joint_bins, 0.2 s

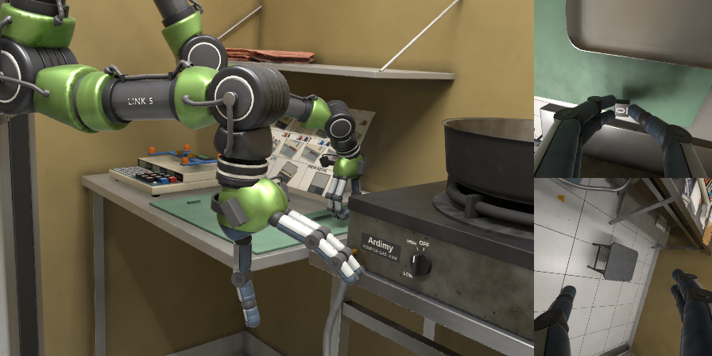R joints 35 -21 117 0 -100 0, 334 -397 149, 48 -34 -81, 66 -47 59, 126, tips 0 -75 146, 12 74 147, -12 74 147. L joints 6 22 53 -24 -46 -138, 609 305 47, -7 -5 -100, 81 58 -9, 15, tips 0 15 145, 12 -18 146, -12 -17 146. Torso joints 844. Base. Camera 185 -1006 423, 17 96 -21, 99 -16 5

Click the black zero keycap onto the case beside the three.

128 128 128 128 128 128 255 128 128 128 128 128 128 128 128 128 137 110 162 114 95 164 2 128 128 128 128 128 128 128 128 128 128 128 128 128
